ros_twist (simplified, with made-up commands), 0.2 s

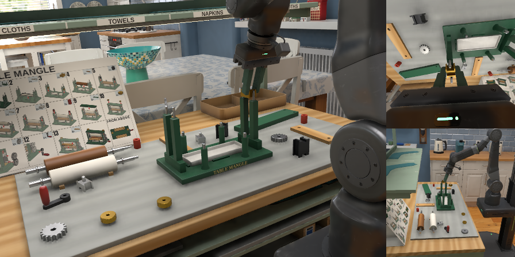R 499 -89 972, 32 0 -95, 1 100 0, 23. Base. Camera -240 480 1184, 84 -44 -32, -49 -87 -7

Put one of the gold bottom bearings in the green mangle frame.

twist: {linear: {x: -0.003, y: -0.007, z: -0.007}, angular: {x: 0.00, y: 0.00, z: 0.00}}
gripper: {position: 0.015}
cmd_vel: {linear: {x: 0.000, y: 0.000}, angular: {z: 0.00}}
